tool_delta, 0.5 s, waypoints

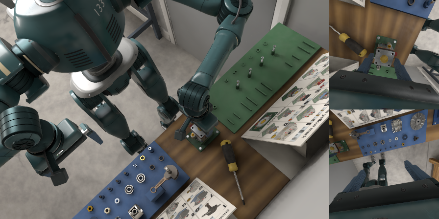R -333 590 162, 0 100 0, -74 0 -67, 110. L -48 798 296, 0 100 0, -68 0 74, 58. Base. Camera 888, -18 89 41, 98 20 0

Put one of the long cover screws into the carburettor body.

L356513485500500438500 B500500500
